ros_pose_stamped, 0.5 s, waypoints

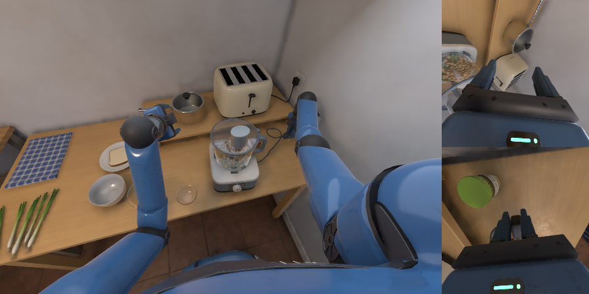R 622 -543 91, 0 0 -100, -100 -9 0, 23. L 585 40 369, 78 -24 -58, 63 23 74, 78. Base. Camera 103 -19 794, 59 -15 -79, -25 -97 0
right_pose: {position: {x: 0.6217, y: -0.5432, z: 0.0911}, orientation: {x: -0.738, y: 0.675, z: -0.001, w: 0.001}}
right_gripper: {position: 0.0232}
left_pose: {position: {x: 0.5854, y: 0.0403, z: 0.3694}, orientation: {x: 0.590, y: 0.666, z: 0.189, w: 0.416}}
left_gripper: {position: 0.0777}
base: {forward: 0.0000, left: 0.0000, turn_left: 0.000}

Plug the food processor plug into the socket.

right_pose: {position: {x: 0.5807, y: -0.5134, z: 0.0882}, orientation: {x: -0.522, y: 0.853, z: -0.002, w: 0.003}}
right_gripper: {position: 0.0000}
left_pose: {position: {x: 0.5851, y: 0.0404, z: 0.3700}, orientation: {x: 0.590, y: 0.666, z: 0.189, w: 0.416}}
base: {forward: 0.0002, left: 0.0000, turn_left: 0.000}
